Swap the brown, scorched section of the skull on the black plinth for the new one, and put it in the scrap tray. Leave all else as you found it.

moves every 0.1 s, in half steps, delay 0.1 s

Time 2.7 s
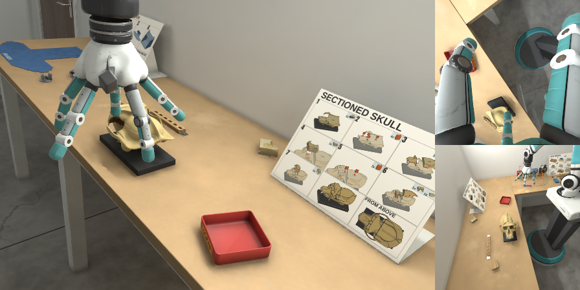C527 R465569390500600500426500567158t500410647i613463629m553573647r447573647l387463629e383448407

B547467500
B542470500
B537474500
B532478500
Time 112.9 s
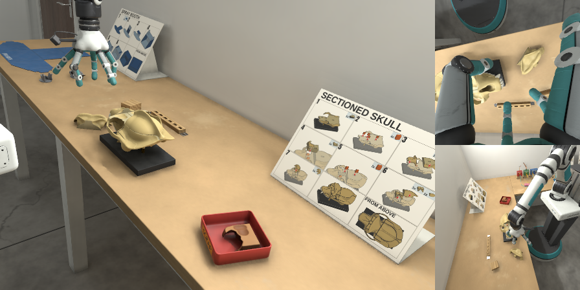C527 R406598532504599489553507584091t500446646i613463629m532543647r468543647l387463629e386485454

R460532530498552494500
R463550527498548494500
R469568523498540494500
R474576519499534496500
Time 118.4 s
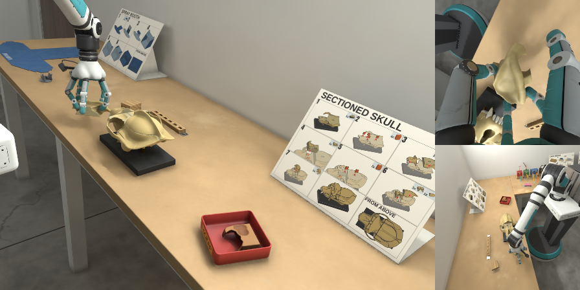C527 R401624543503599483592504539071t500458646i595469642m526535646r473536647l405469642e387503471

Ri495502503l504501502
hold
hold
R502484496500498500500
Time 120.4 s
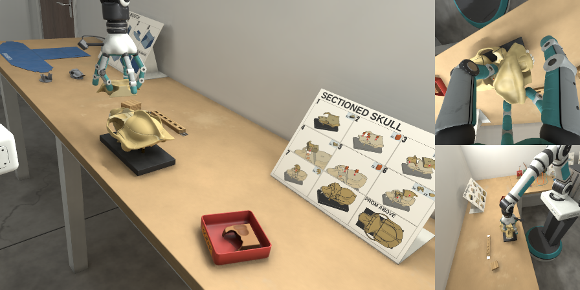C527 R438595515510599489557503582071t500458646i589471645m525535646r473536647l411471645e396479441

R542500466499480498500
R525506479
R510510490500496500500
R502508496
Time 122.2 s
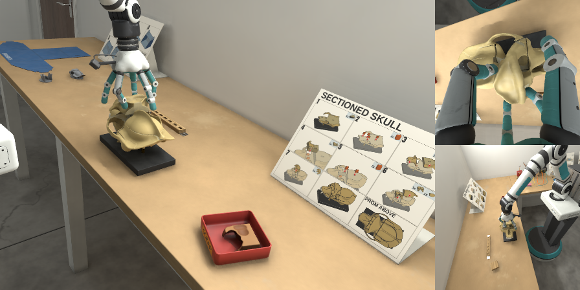C527 R445604509513599491545503589071t500458646i589471645m525535646r473536647l411471645e399481443

R502510496
R500508497
R500506497
R499504498
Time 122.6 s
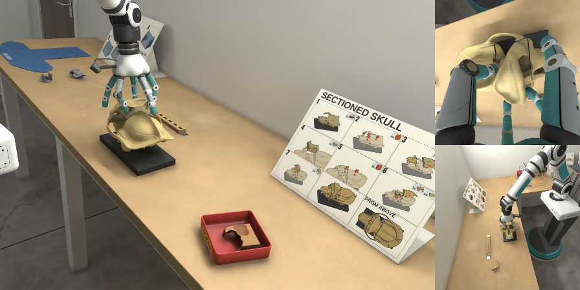C527 R446606509513599491545502589071t500458646i589471645m526536646r473536647l411471645e400482443

R499504498
R499508496
R499512496t500507498r510494497
R500514497
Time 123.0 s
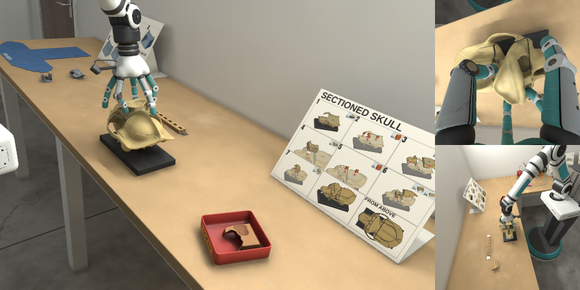C527 R446607509513599491545502589070t500459646i589471645m525535646r473536647l411471645e400482444

R500514497
R499514496
hold
R499512496
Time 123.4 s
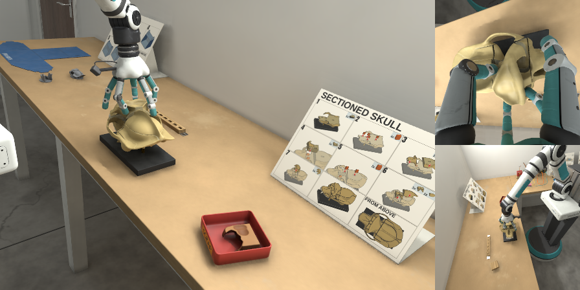C527 R446608509513599491545502589071t500458646i589471645m525535646r472537646l411471645e400482444

R499512496
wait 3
Rm493498499r511493498
hold
hold
R499504496
R499498496
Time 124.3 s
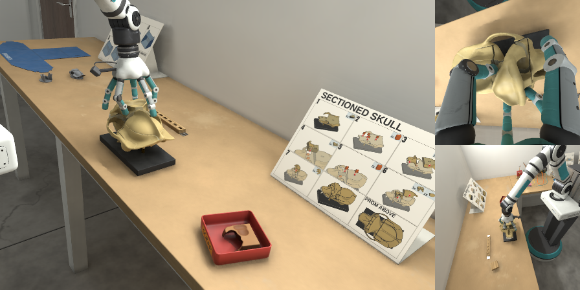C527 R446608509513599491545502589072t500458646i589471645m525535646r472538646l411471645e400482445

R499494496
R499490496
R499490496m492496498r511491497
R498492494
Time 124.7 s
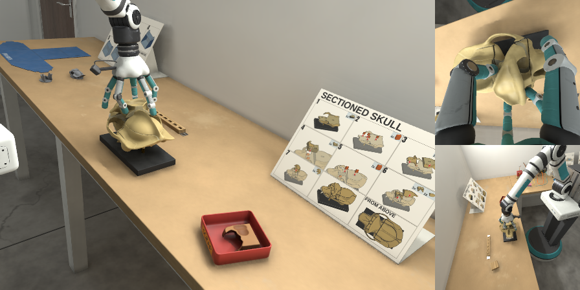C527 R446607509513599491545502589072t500459646i589471645m525536646r472538646l411471645e400482444

hold
hold
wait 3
R500498497502500499500
R499498496503500498500
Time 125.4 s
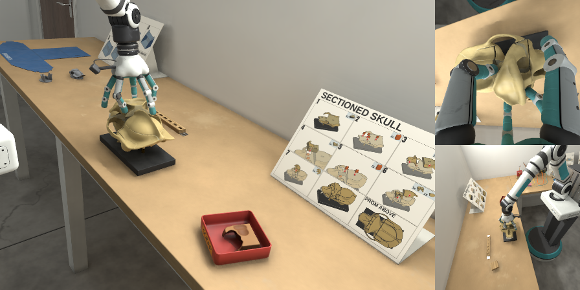C527 R445606509513599491545502589072t500459646i589471645m525536646r472538646l411471645e400482443

R499498496505502494500
R496500495508504491500
R496500495508502494500
R498502497
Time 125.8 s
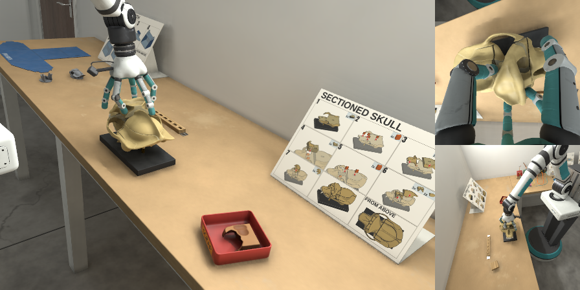C527 R445607508517598495546496589072t500459646i589471645m525536646r472538646l411471645e398480442

R500502497502500499500
R500504497
R500504497
R500504497
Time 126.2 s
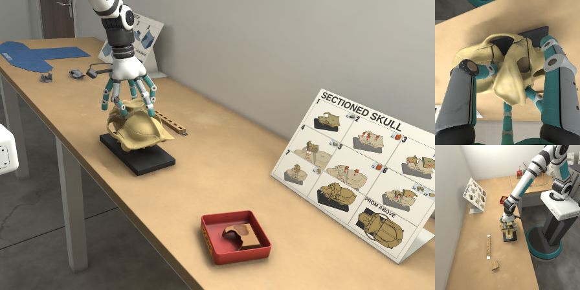C527 R445608508518598496546495589072t500459646i589471645m525536646r472538646l410471645e398480442

R500504497
R500504497
hold
hold
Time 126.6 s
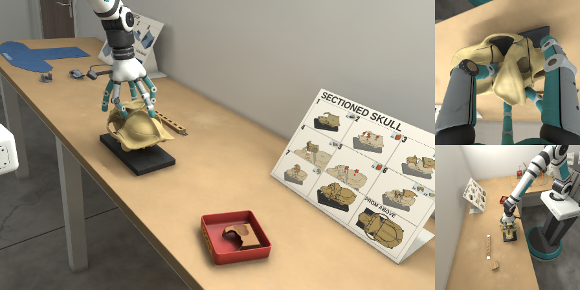C527 R445609508519598496546495589072t500459646i589471645m525536646r472538646l409471644e398480442

R499500496
hold
hold
R500502497
R500504497
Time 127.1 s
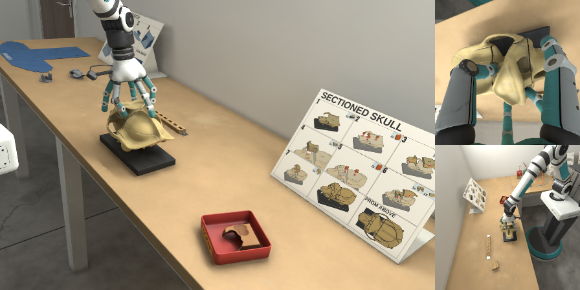C527 R445609508519598496546495589072t500459646i589471645m525536646r472538646l409471644e398480442

R500504497
R500504497
R499504496
R499502496501498502500
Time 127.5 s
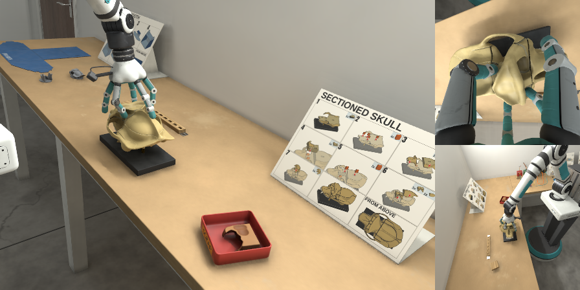C527 R445610508518598496546495589072t500459646i589471645m525536646r473538646l408471644e399481443

hold
R500500497
Rr510491498
hold
hold
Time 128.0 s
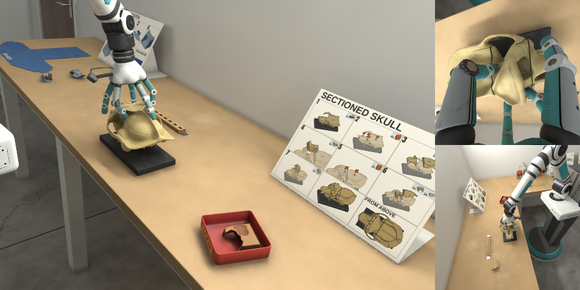C527 R445611508518598496545495589072t500458646i589471645m526536646r472538647l408472644e399481443

Rt500503499m496498499r505495499l502500501
Rt500501500m500500501r500500499l500501500
Rt500499500m500501500r500501500l500501500
Rm500501500r500501500l500499500
Rt500499500r500501500l501499500
Rt500499500m501501500
Rt500494500i502499499m503505500r498504500l499499500
Rt500489500i512496493m506509500r496507500l492495495
Ri515495491m504506500r496505500l487493492
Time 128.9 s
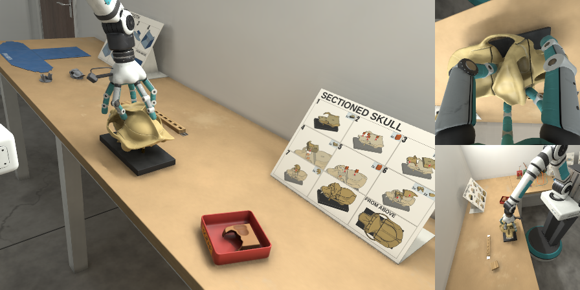C527 R445611508518598496545495589078t500455646i589471645m527538647r471541647l407472643e399481443

Ri515495490l485493489
Ri512496491r500499500l488495491
Ri509497492l492497493
Ri507498495
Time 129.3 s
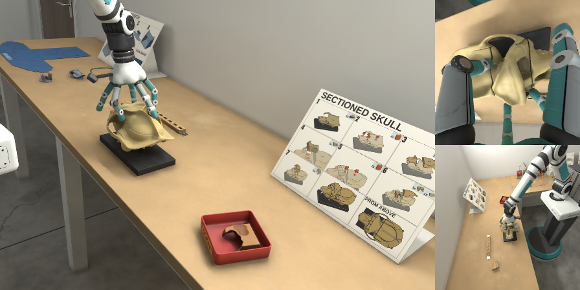C527 R445611508518598496545495589093t500446646i607465634m531544647r467545647l390464632e399481443

hold
Rl497499497
hold
R500492497
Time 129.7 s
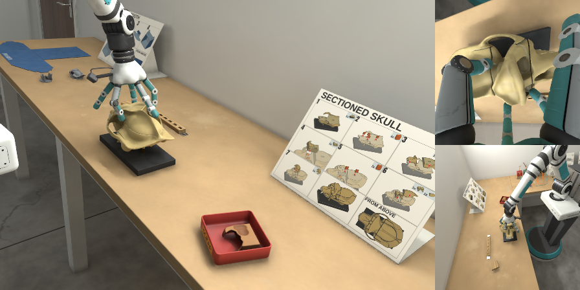C527 R445611508518598496545495589092t500446646i612464629m531544647r468544647l389464631e399481443

R500480497
R498468497
R496460495l498500498
R489452488
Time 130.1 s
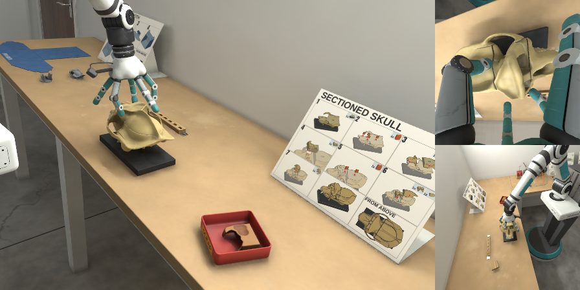C527 R445605508518598497545495589092t500446646i612464629m531544647r468544647l388463630e397479440

R479446478497500500500
R468440469494500502500
R458438464l497499497
R457440462495500504500
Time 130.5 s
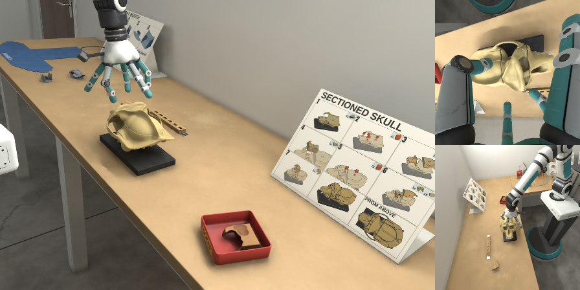C527 R439594504517598494545497589092t500446646i612464629m531544647r468544647l389464631e393475433

R457440462494500505500
R462446466494500505500l498499498
R468456469
R476466478497500502500
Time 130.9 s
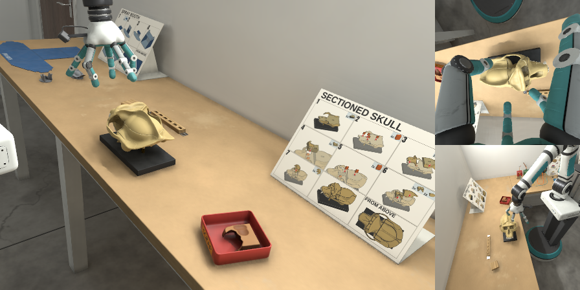C527 R430582496515598491545501589092t500446646i612464629m531544647r468544647l388464630e386470422

R485478486
R493488490
hold
R499496496
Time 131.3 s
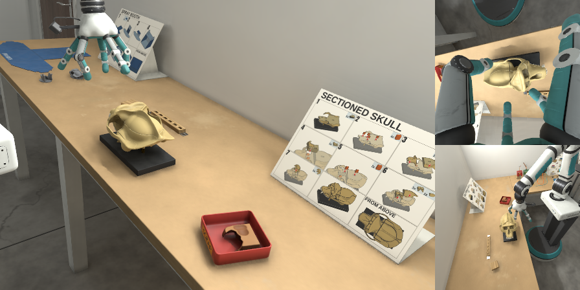C527 R427578494514598490545503589092t500446646i612464629m531544647r468544647l387463629e383469417

hold
hold
hold
hold
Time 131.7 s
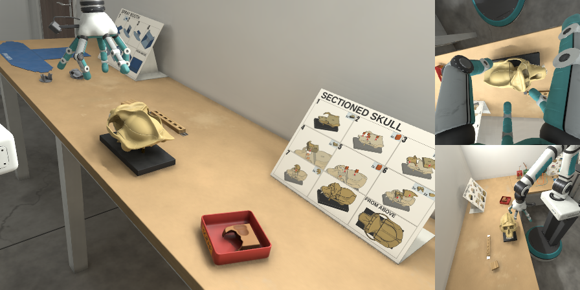C527 R427578494514598490545503589092t500446646i612464629m531544647r468544647l387463629e383469417

hold
hold
hold
hold
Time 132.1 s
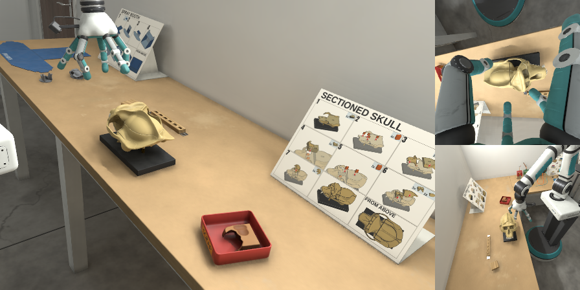C527 R427578494514598490545503589092t500446646i612464629m531544647r468544647l387463629e383469417

hold
hold
hold
hold
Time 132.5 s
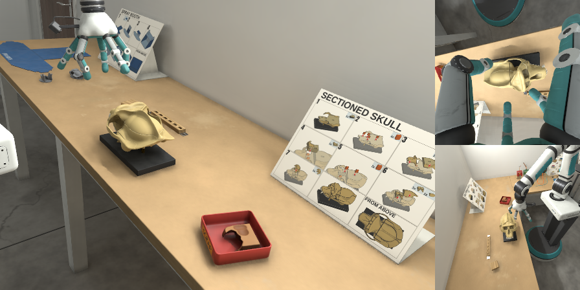C527 R427578494514598490545503589092t500446646i612464629m531544647r468544647l387463629e383469417

done
